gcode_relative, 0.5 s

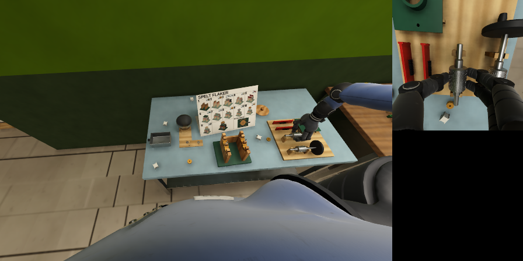R 476 -766 76, 0 0 -100, -99 12 0, 32, tips 0 -28 176, 15 27 178, -15 27 178. Base. Camera 123 -27 894, 53 -10 -84, -20 -98 -1

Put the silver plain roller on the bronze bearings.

G91 G1 X0.1 Y-1.0 Z14.0 A0.0 B0.0 C0.0 S17.6
